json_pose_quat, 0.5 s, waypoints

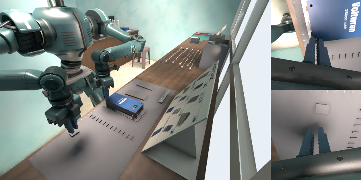R 386 -303 74, 0 0 -100, -26 97 0, 11. L 347 -77 68, 1 0 -100, 93 -36 1, 6. Base. Camera 754 -465 462, -43 72 -54, 85 52 2
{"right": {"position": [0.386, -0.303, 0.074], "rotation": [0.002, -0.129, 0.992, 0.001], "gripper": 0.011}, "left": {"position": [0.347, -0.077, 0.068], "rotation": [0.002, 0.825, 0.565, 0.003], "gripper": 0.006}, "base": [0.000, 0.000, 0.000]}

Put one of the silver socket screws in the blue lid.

{"left": {"position": [0.347, -0.074, 0.064], "rotation": [-0.001, 0.825, 0.564, 0.002], "gripper": 0.000}, "base": [-0.001, 0.000, 0.000]}
